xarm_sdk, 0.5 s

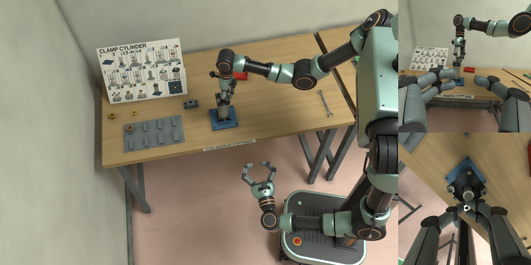R 592 -238 1049, -1 0 -100, -28 -96 0, 1, tips 0 -9 145, 12 9 146, -12 9 147. L 422 95 1080, 37 -92 11, -93 -37 0, 29, tips 0 24 129, 12 -23 131, -12 -23 131. Base. Camera 395 754 2317, 19 -52 -84, -97 -21 -9
right.set_servo_cartesian([591.6, -238.3, 1048.8, -180.0, 0.3, -16.4])
right.set_gripper_position(10)
right.move_thumb(0.0, -9.5, 145.4)
right.move_index(11.5, 8.7, 146.3)
right.move_middle(-11.5, 9.4, 146.7)
left.set_servo_cartesian([421.7, 94.5, 1080.5, 0.8, -83.9, 110.9])
left.set_gripper_position(197)
left.move_thumb(0.0, 23.5, 129.2)
left.move_index(11.5, -23.0, 130.6)
left.move_middle(-11.5, -22.7, 130.5)
base.move(0.0, 0.0, 0.0)

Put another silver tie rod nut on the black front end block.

right.set_servo_cartesian([591.8, -237.5, 1046.5, -180.0, 0.3, -16.4])
right.set_gripper_position(0)
right.move_thumb(0.0, -3.8, 142.9)
right.move_index(11.5, 3.7, 144.3)
right.move_middle(-11.5, 5.2, 145.3)
left.set_servo_cartesian([421.8, 94.3, 1080.5, 0.4, -83.9, 111.3])
left.set_gripper_position(195)
left.move_thumb(0.0, 23.6, 129.2)
left.move_index(11.5, -22.4, 130.8)
left.move_middle(-11.5, -22.6, 130.1)
base.move(-0.1, 0.0, 0.0)
